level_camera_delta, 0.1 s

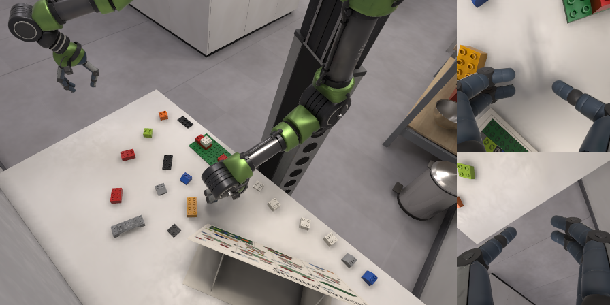R -427 665 746, 1 100 1, -94 1 -34, 46, tips 0 -33 146, 12 31 146, -12 31 146. L 68 833 446, -18 96 22, 92 8 39, 44, tips 0 31 129, 12 -30 130, -12 -30 130. Base. Camera 1629, 9 80 60, 99 -11 0

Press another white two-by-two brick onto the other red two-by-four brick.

R500500500t500500499i500500500m500500500 L554505457501513497501t500500500i500500500m500500500 B500500500
